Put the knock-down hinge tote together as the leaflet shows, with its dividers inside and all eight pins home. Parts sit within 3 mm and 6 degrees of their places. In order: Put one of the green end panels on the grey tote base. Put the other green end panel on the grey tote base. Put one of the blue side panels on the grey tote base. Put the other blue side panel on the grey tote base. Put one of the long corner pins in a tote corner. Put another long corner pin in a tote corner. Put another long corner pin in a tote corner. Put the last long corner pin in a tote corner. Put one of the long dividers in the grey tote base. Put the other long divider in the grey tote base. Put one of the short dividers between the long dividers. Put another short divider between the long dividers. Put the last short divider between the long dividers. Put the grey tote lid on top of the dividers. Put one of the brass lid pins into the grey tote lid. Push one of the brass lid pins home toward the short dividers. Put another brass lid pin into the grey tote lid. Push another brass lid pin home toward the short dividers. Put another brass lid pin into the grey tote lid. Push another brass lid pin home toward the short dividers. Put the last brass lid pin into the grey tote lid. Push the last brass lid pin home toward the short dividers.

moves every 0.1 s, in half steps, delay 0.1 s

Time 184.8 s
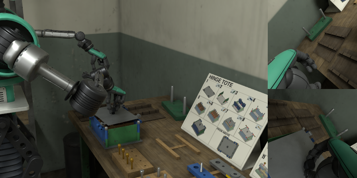C518 R473635600500600502558499582020t516527624i525561625m509562625r490543556l478542550e460584494 L448614694500600500400500501032t515476624i524430626m506430626r490460566l478461559e345555671

hold
hold
R498498499
hold
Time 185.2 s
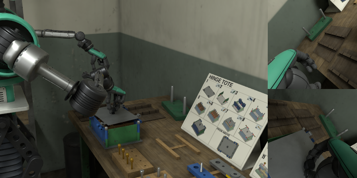C518 R473635600500600502558499582020t516527624i525561625m509562625r490543556l478542550e460584494 L448614694500600500400500501032t515476624i524430626m506430626r490460566l478461559e345555671

hold
Rt503534486i497488496
hold
hold
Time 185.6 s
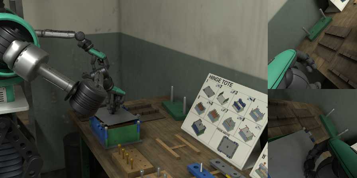C518 R473635600500600502558499582020t516527624i526562625m509562625r490543556l478542550e460584494 L448614694500600500400500501032t515476624i524430626m506430626r490460566l478461559e345555671

R498496501500504500500
R498496501501508502500
R498496501501510502500
R500496500500508500500
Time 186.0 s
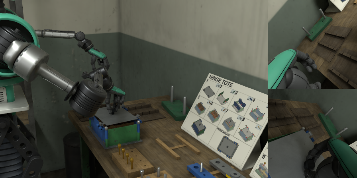C518 R473635600499600502561499579020t516527624i526562625m509562625r490543556l478542550e459584494 L448614694500600500400500501032t515476624i524430626m506430626r490460566l478461559e345555671

R500498500500508500500
R499498498500506500500
R499496498500504500500
hold
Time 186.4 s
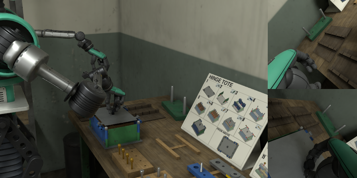C518 R473636600499600502565499576020t516527624i526562625m509562625r490543556l478542550e459585495 L448614694500600500400500501032t515476624i524430626m506430626r490460566l478461559e345555671

R498496501
hold
hold
R499500498
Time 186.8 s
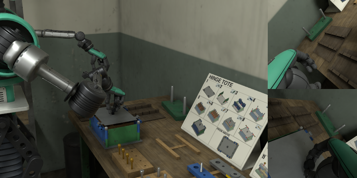C518 R473636600499600502565499576020t516527624i526562625m509562625r490543556l478542550e459585495 L448614694500600500400500501032t515476624i524430626m506430626r490460566l478461559e345555671

R499506498500498500500
R499508498t504534486i496487495
R500508500
R500510500
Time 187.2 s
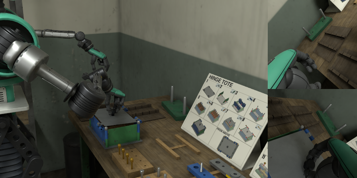C518 R473637600499600501564500577020t517527624i525562625m509562625r490543556l478542550e459585495 L448614694500600500400500501032t515476624i524430626m506430626r490460566l478461559e345555671

R500510500
hold
hold
Rm496480489
hold
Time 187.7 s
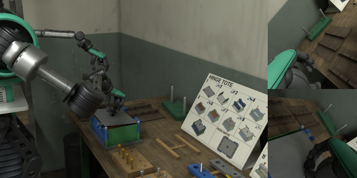C518 R473638600499600502564499577020t517527624i525562625m509562625r490543556l478542550e458586495 L448614693500600500400500501032t515476624i524430626m506430626r490460566l478461559e345555671

hold
R498506499m494479489
R498502499
R499500498m497480489
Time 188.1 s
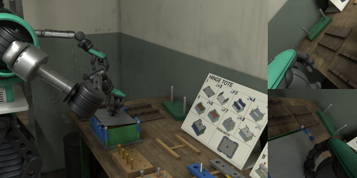C518 R473638600499600502564499577020t516527624i525562625m508562625r490543556l478542550e458586495 L448614693500600500400500501032t515476624i524430626m506430626r490460566l478461559e345555671

R501498498500500500500i497484494m504491496
R501498498500498500500
R499498498t499532486i496481493m499489494
R499500498
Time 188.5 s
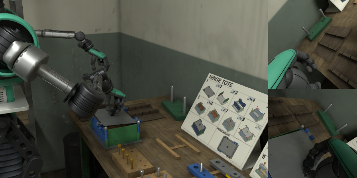C518 R473638600499600501564500577017t520529624i526565626m506557623r490543556l478542550e458586495 L448614694500600500400500502032t515476624i524430626m506430626r490460566l478461559e345555671

R499504498500498500500t498531487m500489494
R501506498
R501508498
Rt497531487m500490495
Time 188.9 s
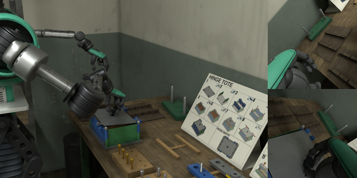C518 R473638600499600502563499578016t520530624i526565626m505557623r490543556l478542550e458586495 L448614694500600500400500501032t515476624i524430626m506430626r490460566l478461559e345555671

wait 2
R500502500
R499502502t496524492i496485496m500493497e505494503
R499500502t499508498i499495499m500497499
Rt500499500i500501500m500501500
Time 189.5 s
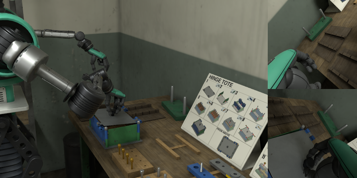C518 R473638600499600502563500578017t519530624i526565626m505557623r490543556l478542550e459585495 L448614693500600500400500501032t515476624i524430626m506430626r490460566l478461559e345555671

Ri500501500
Rt500499500i500502500m500502500
Rt500499500i500502500m500503500
Rt499495500i500505500m500509501r500499501l500499501
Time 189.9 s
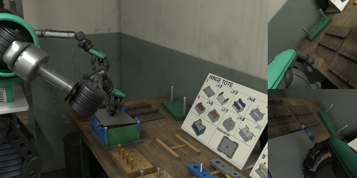C518 R473638600499600501563500578021t519527624i526568626m505559623r490543556l478542550e459585495 L448614693500600500400500502032t515476624i524430626m506430626r490460566l478461559e345555671

Rt497489500i499509499m501517501r500499502l501497503
Rt497491500i498508499m502517501r500498506l500499504
Rt497495500i498504500m501509501r500499504l501498504
Rr500499507l501499505
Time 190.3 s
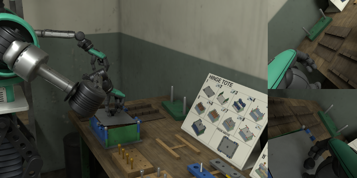C518 R472638600499600501563500578044t517518624i525576625m506576625r490541560l478540554e459585495 L448614694500600500400500501032t515476624i524430626m506430626r490460566l478461559e345555671

Ri499500500
Rt499500500m500499500l500500503
Rr500500502
Rl500500501
R499498502497504505500
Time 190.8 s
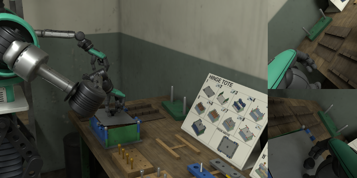C518 R473638600499600501563500578044t515517624i524576625m506576625r490541565l478539559e459585495 L448614694500600500400500501032t515476624i524430626m506430626r490460566l478461559e345555671

R497496503496506507500
R497496505496508509500
R499498504496506507500
R499498502497504505500
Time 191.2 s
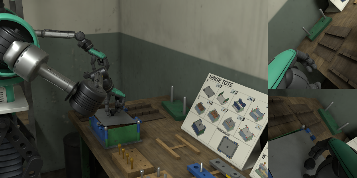C518 R472638601494600499566504575044t515517624i524576625m506576625r490540566l478539559e459585497 L448614694500600500400500501032t515476624i524430626m506430626r490460566l478461559e345555671

hold
hold
hold
R500500500499500498500
R500500500497500497500t500503500i500497500m501497500
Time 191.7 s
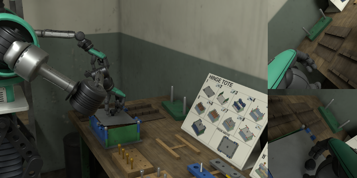C518 R472637601492600498567507574044t515517624i524576625m506576625r490540566l478539559e459585498 L448614694500600500400500501032t515476624i524430626m506430626r490460566l478461559e345555671

Rt500505500i500495500m501495500
R500500500m500495500
R500502500t500504500i500496500m500496500
Rt500503500i500495500m500495500
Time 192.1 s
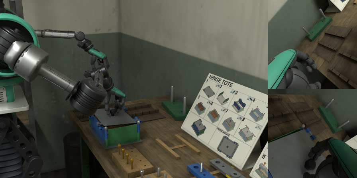C518 R472637601493600497567507574036t515521624i524572625m507572625r490540566l478539559e459585499 L448614694500600500400500501032t515476624i524430626m506430626r490460566l478461559e345555671

Rt500503500i500495500m500495500
Rt500504500i500495500m500495500
Rt500504500i500495500m500495500
Rt500504500i500495500m500495500
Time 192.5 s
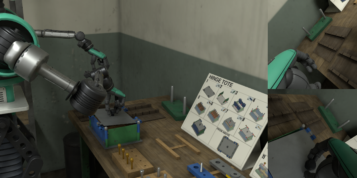C518 R472638601493600497567507574027t515525624i524567625m506566625r490540566l478539559e459585499 L448614694500600500400500501032t515476624i524430626m506430626r490460566l478461559e345555671

Rt500501500i500495500m500501500
Rt500506498i499497499m500497498r500500499
Rt501514496i499495498m499493497r500500497l501501498
hold
R499498498i499494498r500500497l501501497
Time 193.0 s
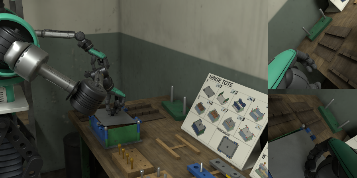C518 R472638601493600497567507574022t515527624i524564625m506565625r490541565l479539559e459585499 L448614694500600500400500501032t515476624i524430626m506430626r490460566l478461559e345555671

R499496498i499493498r500500497
R500492500l500500498
R500490500502498499500r500500497l500500498
R502490499502496499500t501515496i499492498m500492497l500500498
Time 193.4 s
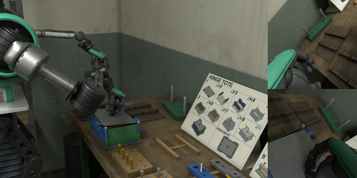C518 R472638601493600497567507574021t515528624i524564625m506564625r490541561l479540556e459585499 L448614694500600500400500501032t515476624i524430626m506430626r490460566l478461559e345555671

R503492497t501517495r500501497l500501498
R503494495500496500500t501519495i498491497m500491496r500501497l500501498
Rl500501498
Ri498489497m500489496r500501498l500501498
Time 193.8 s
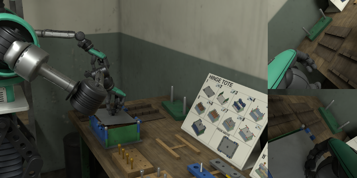C518 R472637600493600497565506576020t515528624i524563625m506564625r490541558l478541553e460584498 L448614694500600500400500501032t515476624i524430626m506430626r490460566l478461559e345555671

hold
hold
R500498500501500498500
R498500499503500495500
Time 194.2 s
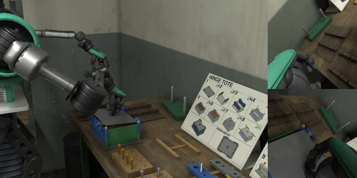C518 R472637600493600497565506576020t515528624i524563626m506563625r490542556l478542551e460584497 L448614694500600500400500501032t515476624i524430626m506430626r490460566l478461559e345555671

R495502497503500495500
R498502499503500495500
R498502499503500495500
R498502499501500496500
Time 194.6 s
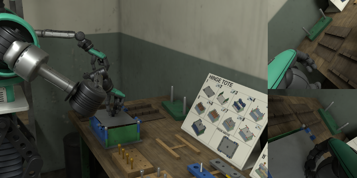C518 R472638600497600499565503576020t515528624i524563626m506563625r490542556l478542551e459585496 L448614694500600500400500501032t515476624i524430626m506430626r490460566l478461559e345555671

R496502499501500496500
R498498501
R498498501501500498500t502520494m500491496r499501499
hold
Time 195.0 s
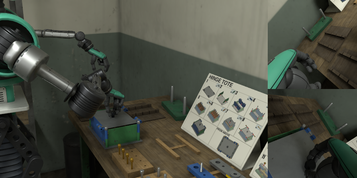C518 R472639600500600500565500576020t515528624i524563626m506563625r490542556l478542551e458586496 L448614694500600500400500501032t515476624i524430626m506430626r490460566l478461559e345555671

hold
L505502472500498500500t500499500i500502500m500501500
R500502500500502500500t501515495i499493497m500493497 L511506439500496500500t500494499i500504499m500503499r500500499
Rt500505499i499498499m500498499 L517508413500496500500t500498500i500502500m500502500r500499500
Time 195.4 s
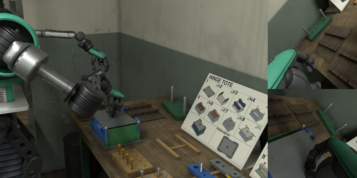C518 R472639600501600501565499576020t515528624i524563626m506563625r489543556l478542551e458586496 L448615692500600500400500501031t515476624i524430626m506430626r490460566l478461559e345555671

R500504500t500499500i500501500m500501500 L521508399500496500500r500499500
Rt500499500i500501500m500501500 L524510393500496500500i500499500r500500501
Rt500499500i500502500m500502500 L524512393500496500500
R500500500t500498500i500503500m500503500 L522514393500494500500e527514499
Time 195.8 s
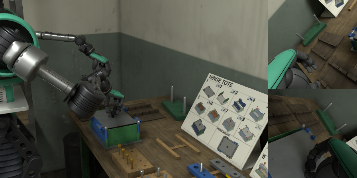C518 R472639600501600501565499576024t515526624i524564625m506565625r489543556l478542551e458586496 L453617671500600501400500498027t515474624i524432626m506432625r490459566l478461559e345557671

R500492500t500495500i500507500m500506500r500499501l500499501 L521512391500494500500
R499466498t500489500i500512500m500511500r500499502 L523508391500496500500
R502442493t500498500i500503500m500502500r500498506l501498505 L521510391500496500500
R514436467t500503500r500499504l501499504 L522510393500494500500
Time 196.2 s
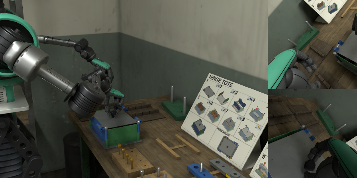C518 R472637600501600501565499576036t515521624i524571625m506571625r490542557l478541552e459585496 L458619648500600501400500494027t515474624i524432625m506432625r490460567l478461559e352561670

R527444437l501498504e515464440 L523512391
R537462414r501498503l501499503 L525512390500496500500
R542480400m501500500r501498503 L525510390500494500500
R543488396r500499503 L523510391500494500500
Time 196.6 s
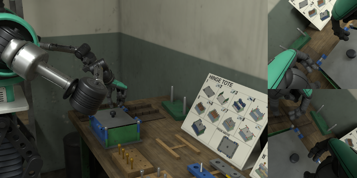C518 R477625589501600501565499576032t515523624i524570625m506570625r490540562l479539556e461579484 L463622625500600501400500491027t515474624i524432625m506432625r490460567l478461559e365570666

R544490398l500500502 L519510392500496500500e572538459
R542490400r500501501 L520512394500496500500e572534452
R540490401r500501501 L522510393500496500500e572534442
R542490398r500501501 L522510393500496500500e570532434
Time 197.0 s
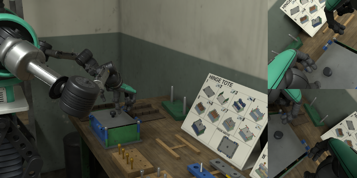C518 R486623567501600501565499576032t515523625i524570625m507570625r490539565l479538559e457572464 L468624602499600501401499487027t515474624i524432625m506432625r490460567l478461559e380579657

R544492398 L520512394500494500500e567528431
R544492398r500500501 L520512394e563526426
R544492400 L522510393499496498500e560520420
R542490400 L524512393499494498500
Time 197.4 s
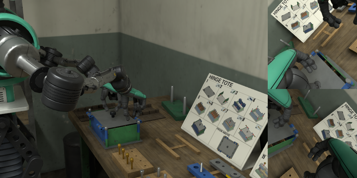C518 R496621545501600501565499576032t515523625i524570625m507570625r490540566l479539559e449561448 L472627579499600500401499483027t515474624i524432625m506432625r490460567l478461559e395585642

R542490400 L524512393
R544492400 L522512393500496500500
R544492400 L518516396500494500500e542498406
R542492400 L516536409499494498500e538486422
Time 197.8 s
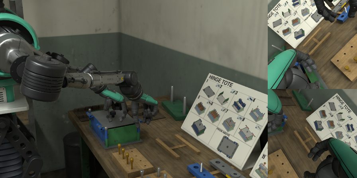C518 R505619524501600501565499576032t515523625i524570625m507570625r490540566l479538559e441551439 L478630556499600500402499479027t515474624i524432625m506432625r490460567l478461559e406588622

R542492400 L512552429499496498500e524490434
R542492400 L508552459499496498500
R540490401 L503542481
R541488403 L501526496
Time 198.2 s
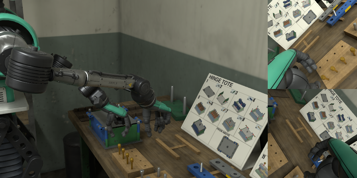C518 R514618502501600501566499576032t515523625i524570625m507570625r490540566l479538559e435545435 L481639540499600501403500476027t515474624i524432625m506432625r490460567l478461559e411587608

R543488402
R542490406
R537492414
R528492435
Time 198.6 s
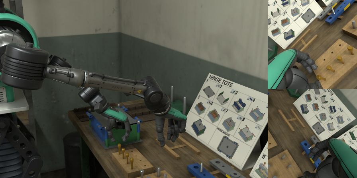C518 R523615481501600501566499576032t515523625i524570625m507570625r490540566l479538559e434543434 L481642539500600500403500475027t515474624i524432625m506432625r490460567l478461559e411588606

R519494456
R509496479
R502498493
hold
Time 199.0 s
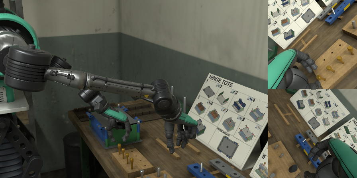C518 R528614471500600501565499576032t515523625i524570625m507570625r490540566l479538559e435544435 L481642539500600500403500475027t515474624i524432625m506432625r490460567l478461559e411588606

hold
L501512502
L502526501501500502500
L502530499
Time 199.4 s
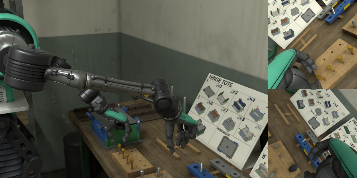C518 R528614471501600501565499576032t515523625i524570625m507570625r490540566l479538559e435544435 L481644540500600500403500475027t515474624i524432625m506432625r490460567l478461559e410588606

L500524500t500497500i500502500m500503500
L500514500t500495500i500505500m500505500
L500506500t500495500m500505500
Lt500495500i500505500m500505500
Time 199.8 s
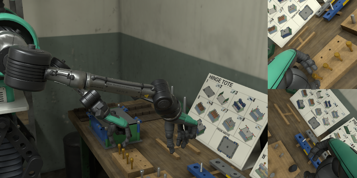C518 R528614471501600501565499576032t515523625i524570625m507570625r490540566l479538559e435544435 L481648540499600501403499475021t515471624i524435625m506436626r490460567l478461559e410590605

R500500500501498502500 Lt500498499i500501500m500502499r500500499
Lt501493498i499503499m500504498r500500498l501500499
R501500502500500500500 Lt500496500i500504500m500505500r500500499l501500500
Lt500498501m500504501
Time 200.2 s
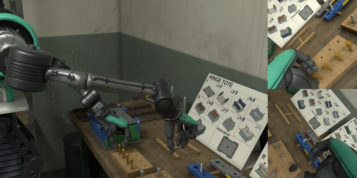C518 R528614471500600501565500576032t515523625i524570625m507570625r490540566l479538559e435545435 L481648540499600501403499475011t516465623i523439625m506440624r490460565l479461559e410590605

Lt499499501i500503501m500503501r500500501l500500501
Lt500503500i500505500m500498500
Li500505500
Lt500498500i500501500m500501500
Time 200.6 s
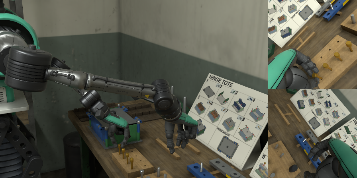C518 R528614471500600501565499576032t515523625i524570625m507570625r490540566l479538559e435545435 L481648540499600501403499475009t515466624i524443626m506442625r490460566l479461560e410590605

R500498500 Lt500492499i499502499m500505499r500500499l500500499
Lt500491498r500500497l500500497
L501490502t501492498i499504498m500504498l501500497
L501476502t501492497m500505498r500500497
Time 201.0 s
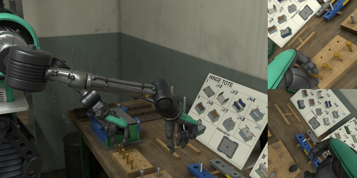C518 R528614471500600501565499576032t515523625i524570625m507570625r490540566l479538559e435545435 L481648540499600501403499475006t515464624i524444626m506443626r490460564l479461558e410590605

L500458500t501491497i499505498r500500497l501499497
L499444498m499505498e513482511
L500446500t501490497r500500497e513480511
L501456502i499505498m499506497r500500497l500500498
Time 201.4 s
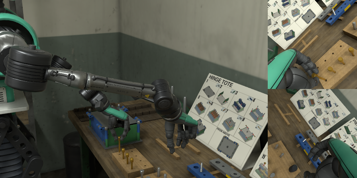C518 R528614471500600501565499576032t515523625i524570625m507570625r490540566l479538559e435545435 L481639540499600500403500475005t515464624i524444625m506443625r490460561l479460555e411588606

L501474502t501489496l500500498
Li499506498m500506497r500499497l500500498
Ll500499498
hold
